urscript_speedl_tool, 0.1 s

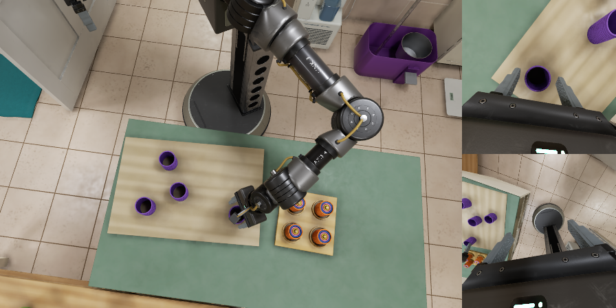R -364 673 591, 0 100 0, -41 0 91, 110. L 50 1008 95, -36 92 -14, -37 0 93, 73. Camera 1101, 3 96 28, 100 -3 0

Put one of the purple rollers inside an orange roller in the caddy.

speedl(in_tool([0.000, 0.000, 0.000, 0.00, 0.00, 0.00]), a=5) # right
rq_move(0) # right
speedl(in_tool([-0.051, 0.000, 0.123, 0.00, 0.00, 0.00]), a=5) # left
rq_move(86) # left
